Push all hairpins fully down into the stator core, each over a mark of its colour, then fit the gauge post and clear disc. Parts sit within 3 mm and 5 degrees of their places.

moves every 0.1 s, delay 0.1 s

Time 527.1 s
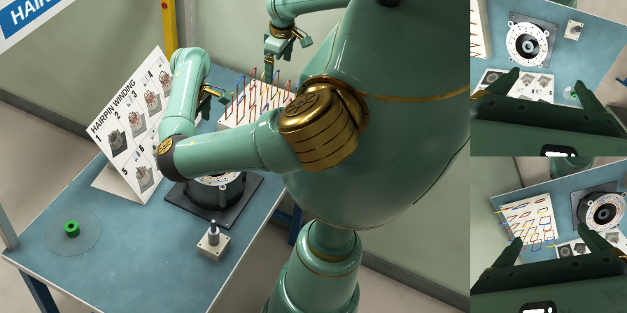C548 R535750552501600500451501413110e605688563 L476750491498600500451499413110e475694418

Le482465506
Le485465508
Le492478505
hold
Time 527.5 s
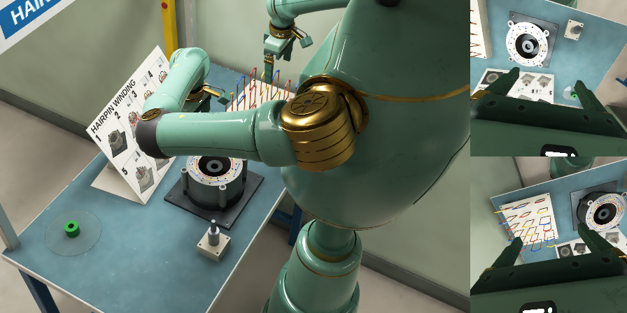C548 R535750552501600500451501413110e605688563 L476751490499600500451499413110e467679420

hold
hold
L499506487500500500460
L497514474500500500460
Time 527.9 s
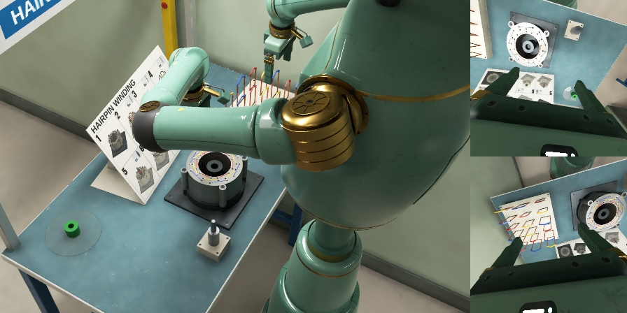C548 R535750552501600500451501413110e605688563 L475750490499600500451500413110e466677421

L496520463500500499460
L495524455500500499474
L494527451
L494527452
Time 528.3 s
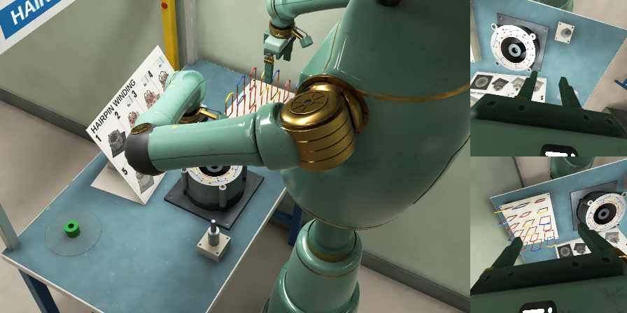C548 R535750552501600500451501413110e605688563 L474759475500600500451500413044e464681407

L495527451
L495526452
L494526452e503504463
L494526453
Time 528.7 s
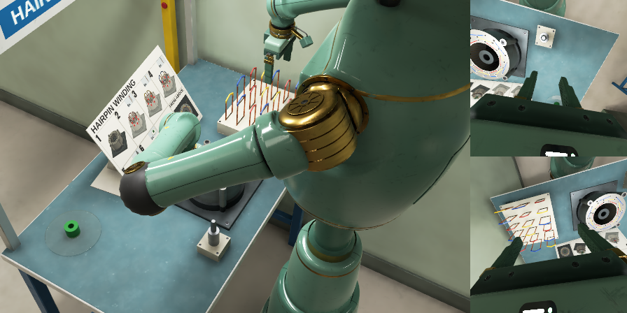C548 R535750552501600500451501413110e605688563 L471771455500600500451500413044e464685389

L496521462
L497514472
L499507486
hold
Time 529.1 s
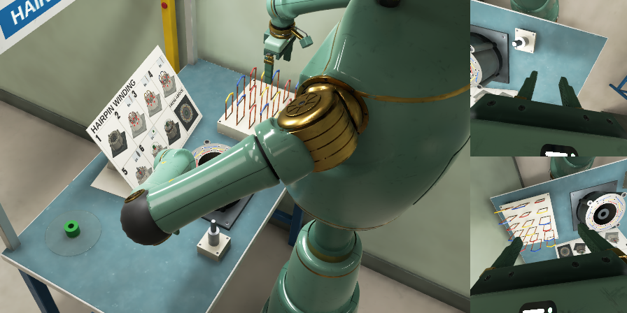C548 R535750552501600500451501413110e605688563 L469780438500600500451500413044e466686376

hold
hold
hold
R500500500
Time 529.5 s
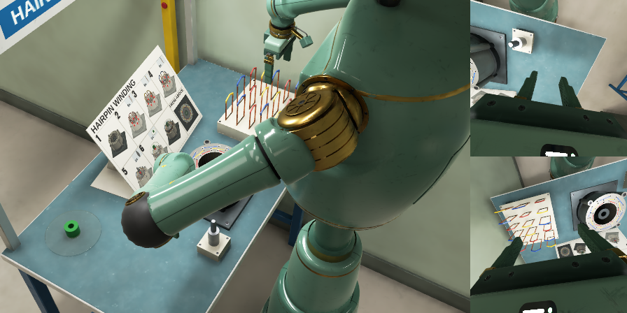C548 R535750552501600500451501413110e605688563 L469781437500600500451500413044e466687376

R498500502501500501500
R495501505503499503500
R493502508504498504500
R490502510505497505500e500499501
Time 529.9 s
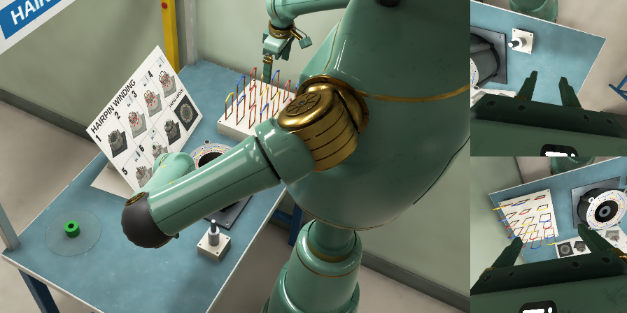C548 R533750554498600503452502412110e605689563 L469781437500600500451500413044e466687376

R487502512507497507500e499498501
R485502515509496508500e500499500
R482501518510494509500
R480499520511493511500e500500500
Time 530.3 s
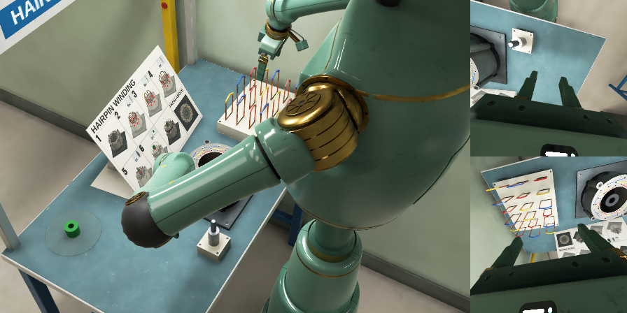C548 R527751560488598514457507410110e605689563 L469780437500600500451500413044e466686376

R477497522514491512500e501499501
R475494523516489512500e500500500
R472490522517487513500
R471487521519484513500
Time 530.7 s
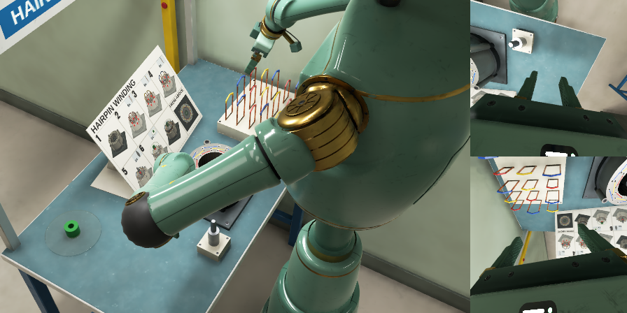C548 R516750569468590530468519407110e604689563 L469780437500600500451500413044e466687376

R469484519522482513500e500499501
R469481515523480512500
R468478511525477512500
R469476504528474511500
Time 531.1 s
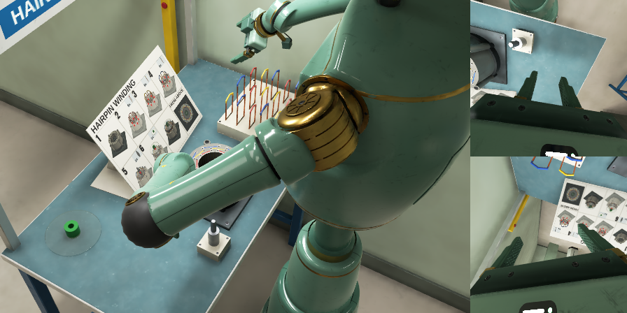C548 R503743577443570543489545411110e604689563 L470781437500600500451500413044e466687376

R470475496530472509500
R472476489531470508500
R474478481533468506500
R477481474535466504500
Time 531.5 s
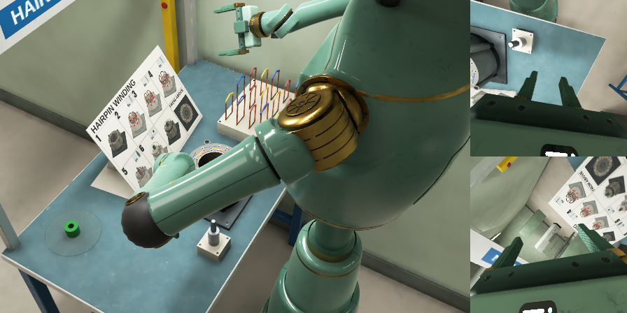C548 R490733575417542537514579441110e603689563 L469780437500600500451500413044e466687376

R481486467536464503500
R486493463538463501500e499504498
R491500460541463500500e498504497
R497508460543462499500
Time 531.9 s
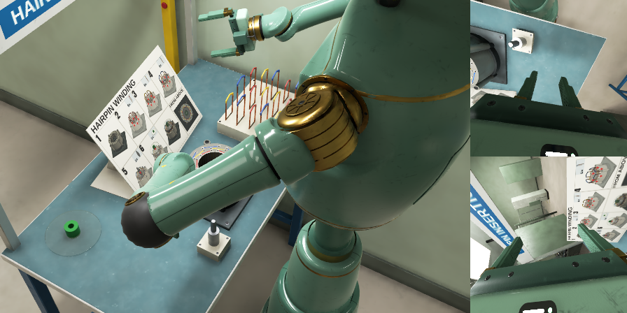C548 R482728560404527506528596505110e602689563 L469781437500600500451500413044e466687376

R504516464542462497500
R510525469542461495500
R516532477542462494500e494501501
R522536486540463493500e494501501
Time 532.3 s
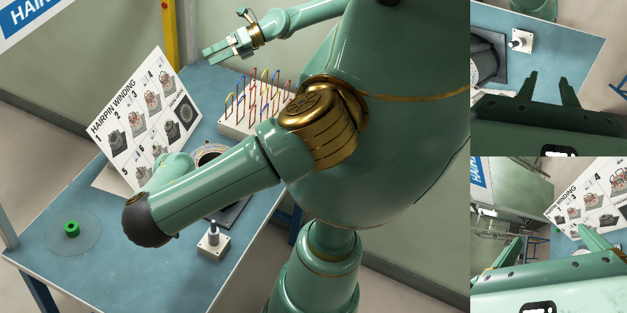C548 R484737546412539472508568573110e600689563 L470781437500600500451500413044e467686376

R527539495538464491500e493500501
R530539504536466490500e493499501
R531538512533468488500e493499501
R533535519530470487500e492499501
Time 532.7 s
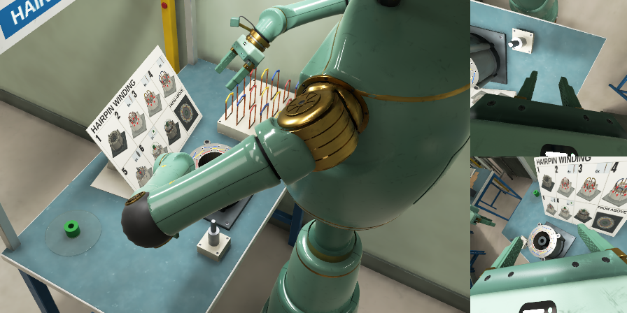C548 R496754545437568463468521592110e598689563 L469780437500600500451500413044e466686376

R533530524527473486500e493499501
R533525527524475485500e494499501
R532520528521478485500e494499501
R529514528518481486500e495499501
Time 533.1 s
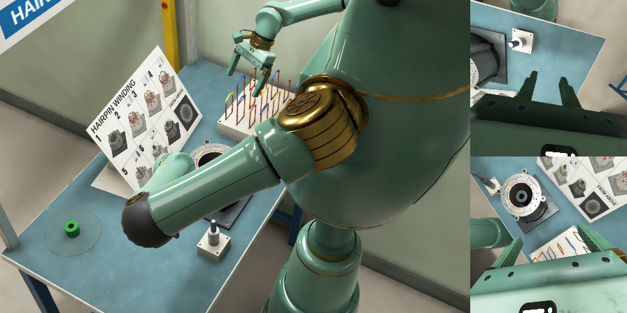C548 R510766555467591474435498576110e595689563 L470781437500600500451500413044e466687376

R526510528516484486500e495499501
R523507525514487487500e495499501
R520504522511489489500e496499500
R516502518509491491500e496500500
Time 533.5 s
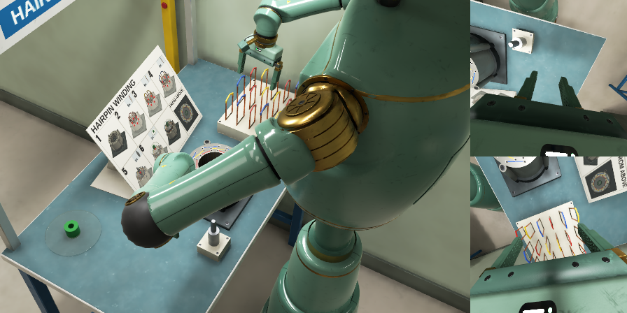C548 R521771567489599491419496558110e593689564 L469780437500600500451500413044e466687376

R512501514507493492500e497500500
R509500511505495494500e497500500
R506500507503497496500
hold
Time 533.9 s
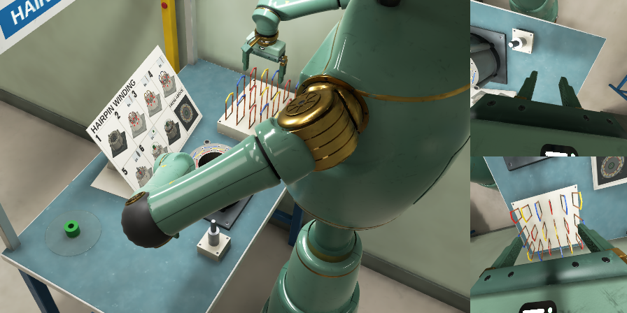C548 R526771573499600499413500549110e592689564 L469780437500600500451500413044e466686376

R501499500
R501499500
hold
hold
hold
